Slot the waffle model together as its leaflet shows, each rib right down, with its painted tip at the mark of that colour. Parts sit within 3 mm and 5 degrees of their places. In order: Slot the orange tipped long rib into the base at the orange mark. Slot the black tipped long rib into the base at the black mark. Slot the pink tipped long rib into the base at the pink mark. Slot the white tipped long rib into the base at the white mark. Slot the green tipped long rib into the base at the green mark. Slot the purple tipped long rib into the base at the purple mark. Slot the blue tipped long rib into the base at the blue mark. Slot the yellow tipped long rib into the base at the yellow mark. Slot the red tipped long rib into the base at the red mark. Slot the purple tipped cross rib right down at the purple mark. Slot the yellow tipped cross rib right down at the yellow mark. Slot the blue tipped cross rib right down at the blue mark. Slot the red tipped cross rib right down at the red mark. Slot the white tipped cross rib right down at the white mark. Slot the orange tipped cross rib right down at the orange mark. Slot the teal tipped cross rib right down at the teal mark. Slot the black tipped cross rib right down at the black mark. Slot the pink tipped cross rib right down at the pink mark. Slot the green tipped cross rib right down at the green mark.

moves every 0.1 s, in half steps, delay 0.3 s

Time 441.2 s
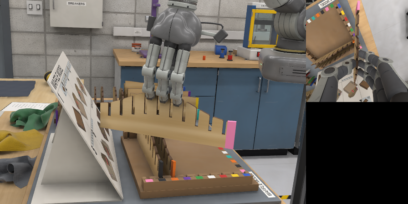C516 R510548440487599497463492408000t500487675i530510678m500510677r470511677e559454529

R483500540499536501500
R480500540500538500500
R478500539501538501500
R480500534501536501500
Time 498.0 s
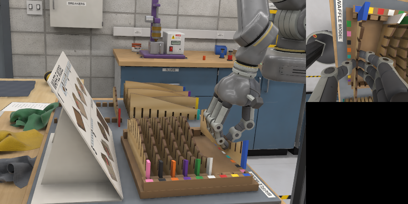C516 R554585474487599511403489477000t500487675i530510678m500510677r470510678e567443533

R500502503
R501510501504498502500e493512490
R501518499510498502500
R500514500508500503500
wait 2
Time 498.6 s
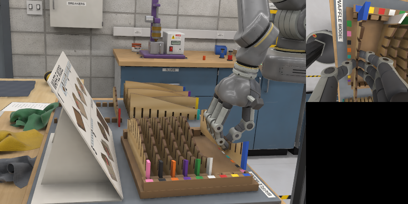C516 R554586474486598512403489476000t500487675i530510678m500510677r470510678e567444532

hold
Rr500483491
hold
hold
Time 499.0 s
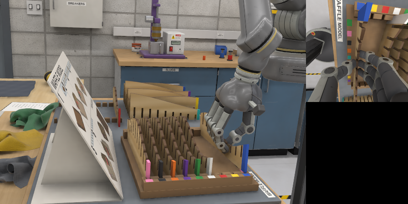C516 R554588474485598515404489476000t500487675i530510677m500510677r470511678e567446530

R500490500499502501500
R501478499494502503500
R501482499
hold
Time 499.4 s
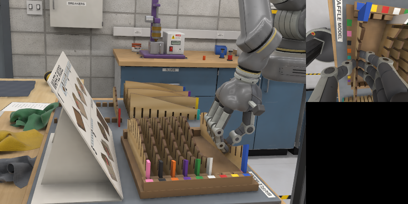C516 R554588474485598514404489476000t500487675i530510677m500510677r470510678e567445530

hold
hold
hold
R498502504501500499500
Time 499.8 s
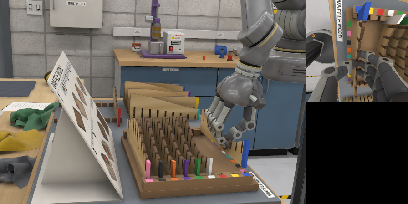C516 R554585474484598512404487477000t500487675i530510678m500510677r470510678e568443532

R496506504502500496500
R496512501506500497500
R499516499511502501500
R503514500
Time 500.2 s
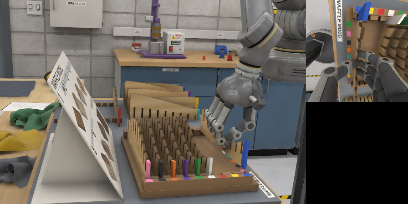C516 R554585474484598512404487477000t500487675i530510678m500510677r470510678e568444532

R501506501
R500500503501500501500
hold
hold
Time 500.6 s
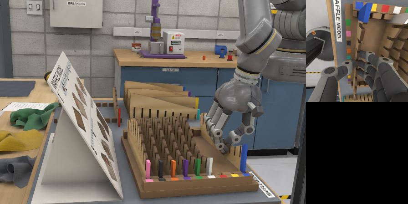C516 R554588474485597517403490477000t500488675i530510678m500510677r470510677e566447528

R501486499499498499500
R503476497497498497500
R503480497
hold
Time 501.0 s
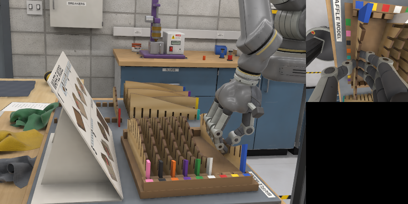C516 R554588474485597517403489477000t500488675i530510678m500510677r470510677e567446529

hold
hold
hold
R498502504
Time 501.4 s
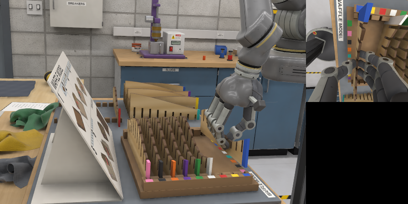C516 R554584473486598516403490476000t500488675i530511678m500510678r470510677e567445530

R497508506503500500500
R498514504507500502500
R500518497511500503500
R500514500
